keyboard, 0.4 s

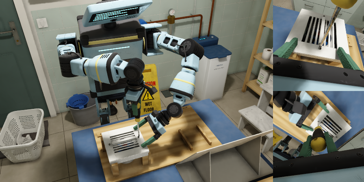R -22 692 817, 1 100 1, -33 1 -94, 33. L -13 857 815, -81 53 -26, -30 0 95, 109. Base. Camera 988, -2 59 81, 100 3 0

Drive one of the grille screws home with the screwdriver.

R> d1 s2 k1 q49 x33
